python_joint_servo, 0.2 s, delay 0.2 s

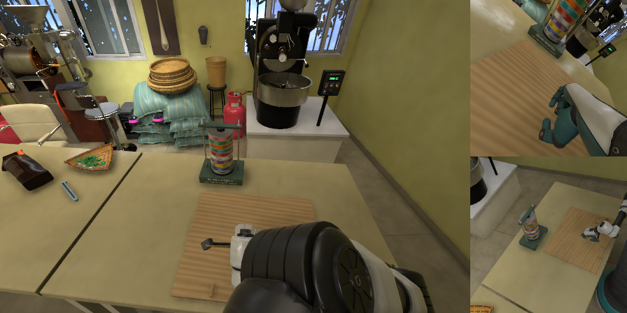R joints -46 28 130 -19 -80 92, 178 -393 67, 0 0 -100, 39 -92 0, 14, tips 17 27 106, 17 67 108, 7 43 74, -10 40 66, -21 39 60. Torso joints 453. Base. Head -62 38. Camera 33 -79 748, 37 -69 -62, -88 -47 0
arm.servo_j([-0.811, 0.488, 2.273, -0.323, -1.388, 1.600])
arm.gripper.move(0.014)
arm.move_thumb(0.017, 0.027, 0.106)
arm.move_index(0.017, 0.067, 0.108)
arm.move_middle(0.007, 0.043, 0.074)
arm.move_ring(-0.010, 0.040, 0.066)
arm.move_little(-0.021, 0.039, 0.060)
torso.move(0.453)
base.move(0.000, 0.000, 0.000)
head.move(-1.078, 0.671)

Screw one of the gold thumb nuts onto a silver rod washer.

arm.servo_j([-0.807, 0.484, 2.272, -0.324, -1.390, 1.595])
arm.move_thumb(0.017, 0.026, 0.107)
arm.move_middle(0.007, 0.043, 0.075)
base.move(-0.097, -0.019, -0.003)
head.move(-1.076, 0.670)
